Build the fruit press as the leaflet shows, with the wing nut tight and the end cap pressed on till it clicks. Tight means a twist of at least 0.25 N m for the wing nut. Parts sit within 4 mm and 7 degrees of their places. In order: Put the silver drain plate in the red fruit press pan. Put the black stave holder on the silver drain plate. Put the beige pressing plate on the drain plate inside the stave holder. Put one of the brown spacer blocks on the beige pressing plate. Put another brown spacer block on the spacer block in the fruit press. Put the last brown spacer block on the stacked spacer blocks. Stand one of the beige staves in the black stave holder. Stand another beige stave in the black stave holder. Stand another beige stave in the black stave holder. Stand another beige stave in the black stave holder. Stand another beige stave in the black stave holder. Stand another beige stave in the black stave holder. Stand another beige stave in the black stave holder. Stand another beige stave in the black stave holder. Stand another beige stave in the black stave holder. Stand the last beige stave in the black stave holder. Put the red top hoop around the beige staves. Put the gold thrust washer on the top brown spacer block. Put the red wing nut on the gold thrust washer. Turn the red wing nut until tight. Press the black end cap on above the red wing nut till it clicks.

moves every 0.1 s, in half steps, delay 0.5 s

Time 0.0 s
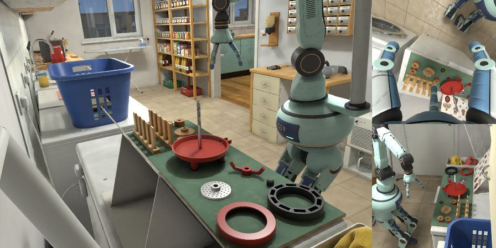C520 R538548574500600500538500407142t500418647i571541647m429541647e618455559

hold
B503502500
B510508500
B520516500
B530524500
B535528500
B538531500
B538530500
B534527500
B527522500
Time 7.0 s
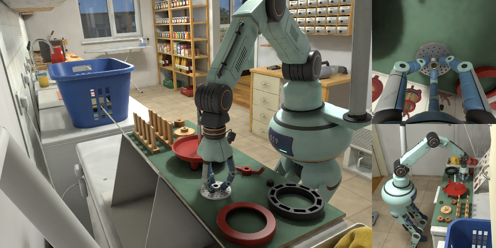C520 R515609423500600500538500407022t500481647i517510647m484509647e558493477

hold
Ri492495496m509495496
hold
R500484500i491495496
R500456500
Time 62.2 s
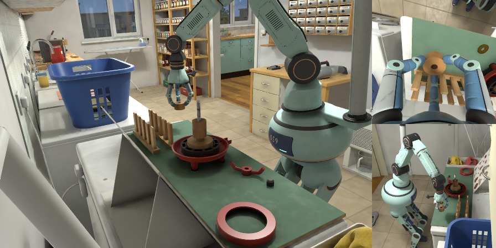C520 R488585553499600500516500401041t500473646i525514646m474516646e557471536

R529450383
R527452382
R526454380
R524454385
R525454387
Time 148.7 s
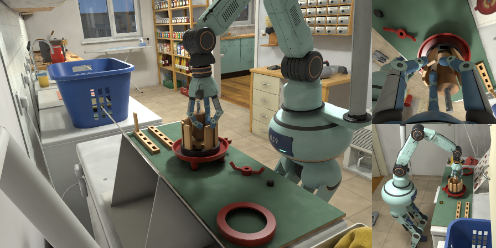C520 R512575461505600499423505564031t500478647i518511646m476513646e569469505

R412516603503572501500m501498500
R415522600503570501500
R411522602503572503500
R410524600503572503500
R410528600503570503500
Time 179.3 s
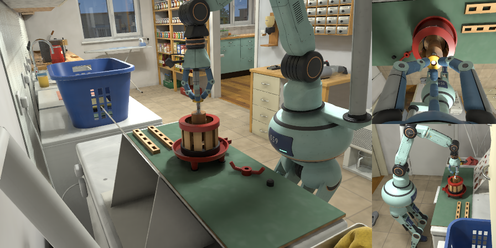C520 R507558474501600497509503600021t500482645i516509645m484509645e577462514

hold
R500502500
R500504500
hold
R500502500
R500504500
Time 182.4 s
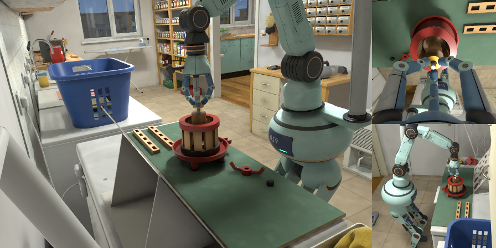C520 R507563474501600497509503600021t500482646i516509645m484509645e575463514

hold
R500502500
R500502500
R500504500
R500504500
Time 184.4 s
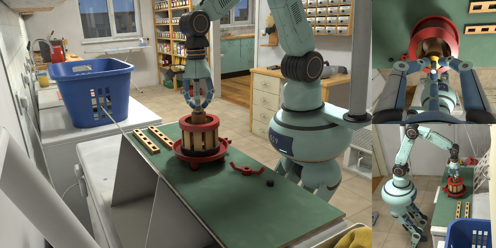C520 R507566474501600497509503600021t500482646i516509645m484509645e574464513

R500502500
R500504500
hold
R500502500
R500502500
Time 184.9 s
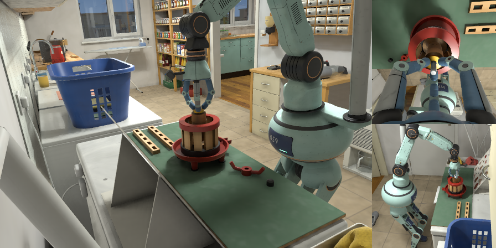C520 R507567474501600497509503600021t500482646i516509645m484509645e574464513

R500504500
hold
R499504498t500506497i491495496m509495496
Rt500508497i490494495m510494495
R500502500t500509496i488493494m512493494
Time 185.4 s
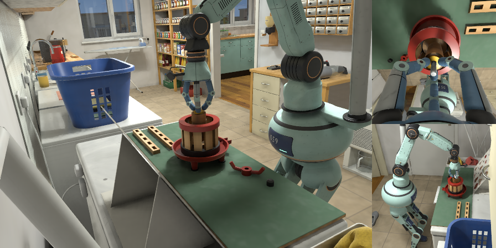C520 R507567474501600497509503600021t500482646i516509645m484510645e573464513

R500500500
R502500499
R499498498t500506497i492496496m508495496
R497496499t500505497m507496496
R497498499
R499502498t500505498
R499504498t500506497i491495495m509494495
R498504501t500507497i490494495m511493495
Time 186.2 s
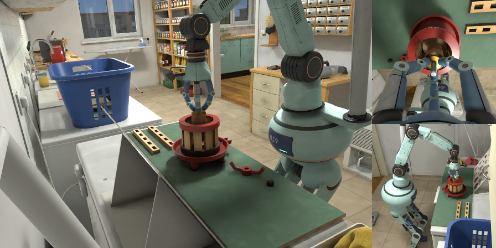C520 R507567474501600497509503600020t500482646i516509645m484510645e573464513

R498504501t500508497i488493494m512492494
R500504500t500508496
R500506500
hold
R500502500
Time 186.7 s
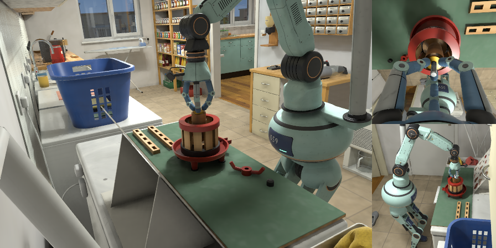C520 R506568473501600497509502600021t500483645i516510645m483510645e573464512

R498500501
R499500503
R501498502t500506498i492496496m508495496
R503498501t500505498i493496497m508496496
R503500501
hold
R500502500
hold
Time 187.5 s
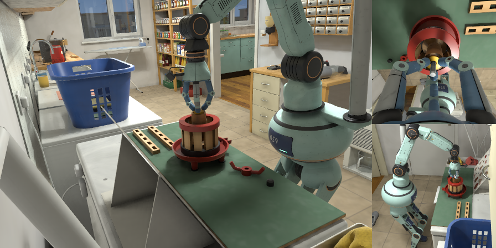C520 R506567474501600497509503600021t500482645i516509645m483509646e573464513

R500504500t500506497i492496496m508495496
Rt500507497i490495495m510494495
R502502499t500508496i489494494m511494494
R503500497t500509496i488494494m512493494
hold
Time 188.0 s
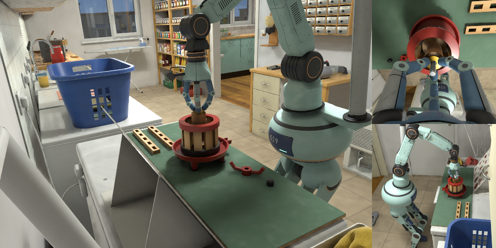C520 R507568474501600497509503600021t500482645i516509645m484510645e574464513

R501498497
R501496497
R501498497
R500502500
hold
R500504500t500507497i490494495m510494495
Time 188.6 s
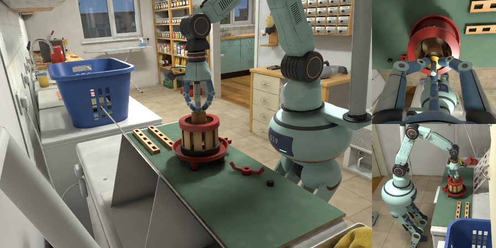C520 R507567474500600497509502600021t500482645i516509645m484510645e574464513

R501504497t500506497i491495495m508495495
Rt500507497i490495495m509494495
R501502497t500508496i489494494m511493494
R500498496t500509496i488494494
hold
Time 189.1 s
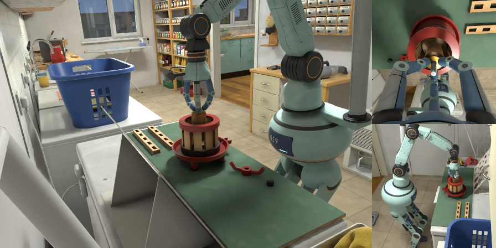C520 R507568474501600497509503600020t500482645i516509645m484510646e574464513

R499502498
hold
R500504500
hold
R501504497
R499502496
R497500497
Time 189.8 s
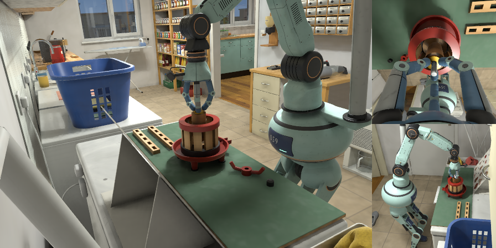C520 R507568473501600498509502600021t500483645i516509645m484510645e573464513

R500500500
R500502500498500501500
R500504500t500507497i490494495m510493495
Rt500507496i489493494m511493494
R499504498t500508496i488493494m512492494
R497502499
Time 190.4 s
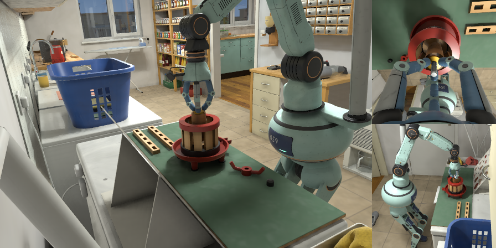C520 R506567473501600498509502600021t500483645i516510645m484510646e573464512

R496500500
R497502499
hold
R500504500
hold
hold
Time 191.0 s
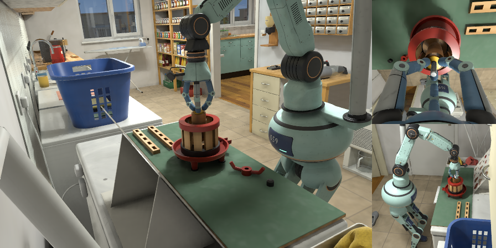C520 R507568473500600497509503600021t500483645i516509645m484510645e573464513

R497502499
R494500502
hold
R498500501
R498498501
R498500501t500507496i491494494m511494494
Rt500508496i490494494m512494493
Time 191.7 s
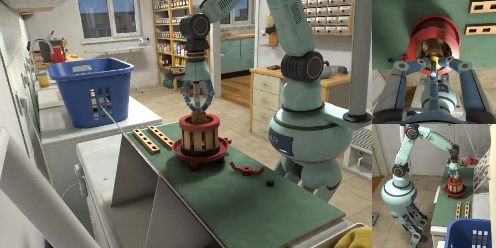C520 R506568474501600497509503600021t500483645i516509645m483510646e573464513

R498502501t500509496i489493494m513493493
R500504500
R500504500
R498504501
R499502503
R501500502
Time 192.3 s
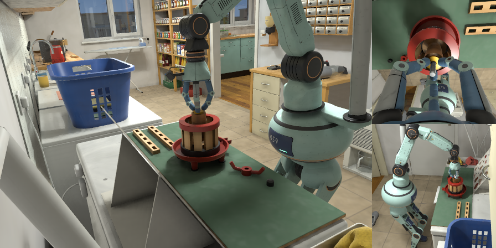C520 R506567474501600497509503600021t500482645i515509645m483509646e573464513

hold
R500502500t500508497i490495495m511495495
Rt500506497i493496496m508496496
R500504500i492496496
Rt500507497i491495495m510495495
Rt500509496i489494494m511494494
R503502501m512493494
R504500500
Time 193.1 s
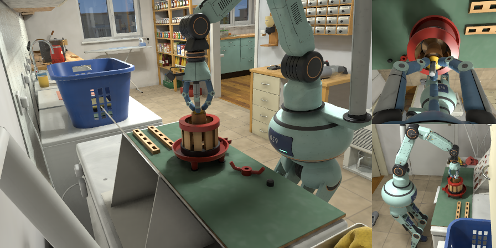C520 R506568474500600497509503600021t500482645i516509645m483509645e573464513

R504498500
Rt500506497i492496496m508496496
R502498499
R502500499t500508496i490496495m509495495
R502502499t500509496i489495494m511494494
R500504500i488494494
R500504500m511493494
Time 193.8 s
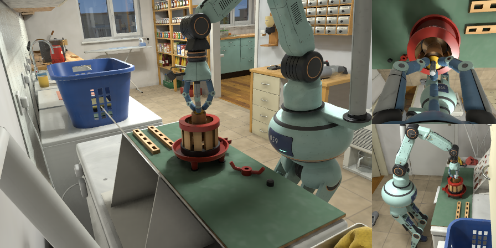C520 R507567474500600497509503600021t500482646i516508645m484509645e574464513

R500506500
R502504499
R503502497
hold
R505500496
R503498497
R499498498
R499502498
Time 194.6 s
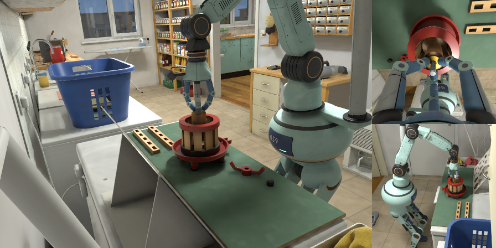C520 R507568474500600497509503600021t500482645i516508645m484509645e574464513

Rt500507497i489495494m509494495
R500504500t500506497i491496495m507495496
Rt500507497i490495495m509494495
R501502497t500508496i488494494m510494494
R502500495t500509496m511493494
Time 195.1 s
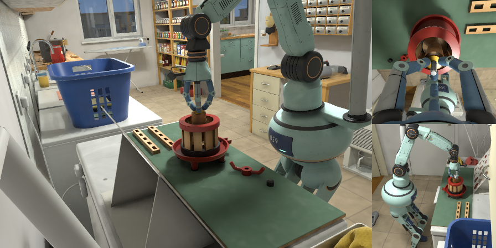C520 R507567474500600497509503600020t500482645i517509646m485509645e574464513

R502500495
R500498494
R500496496
R499500498
R500502500
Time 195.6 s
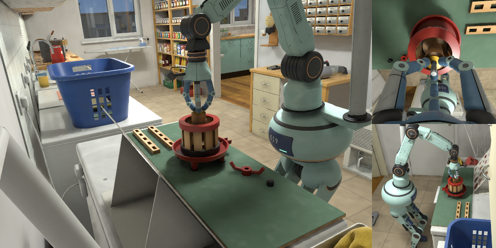C520 R507568474500600497509503600021t500482645i517509645m485510645e574464513

hold
R499504498
hold
R500504496
R500502494
R498500494
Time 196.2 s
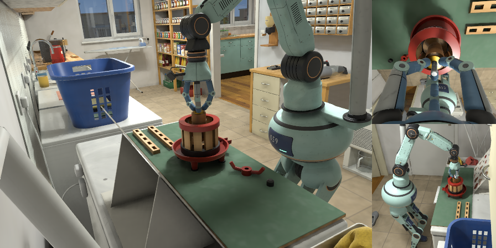C520 R507567473500600497509503600021t500483645i517510646m485510645e574464513

R497500499
R497502499t500503499
hold
R500500500500500500500
hold
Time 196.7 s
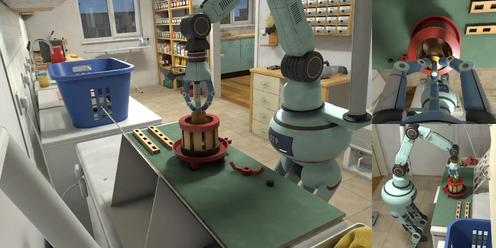C520 R507568473500600497509503600021t500483645i517510645m485510645e573464513

Rt500503498i488494494
R499500498
hold
hold
hold
hold
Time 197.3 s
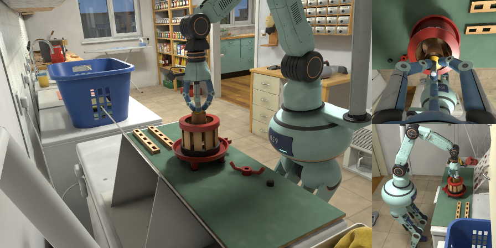C520 R507568474500600497509503600017t500487643i516508645m484509645e573464513

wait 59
Rt500499500i492496496m508496496
Rt500490502i502502499m498501499
Rt500483503i510507501m490506501
Rt500483503i512508502m488507502
Ri510506502m490506502
hold
Rm498501500
hold
hold
R500498500
R500476500500496500500
